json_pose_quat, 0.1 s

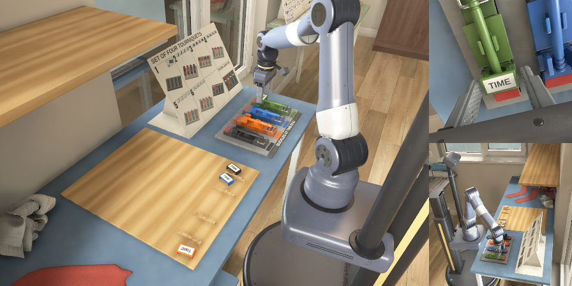R 361 -317 56, -1 0 -100, 16 99 0, 53. Base. Camera 138 769 698, 28 -73 -63, -93 -37 0
{"arm": {"position": [0.361, -0.317, 0.056], "rotation": [0.005, -0.080, -0.997, 0.000], "gripper": 0.053}, "base": [0.000, 0.000, 0.000]}

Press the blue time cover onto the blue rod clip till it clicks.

{"arm": {"position": [0.360, -0.318, 0.058]}}
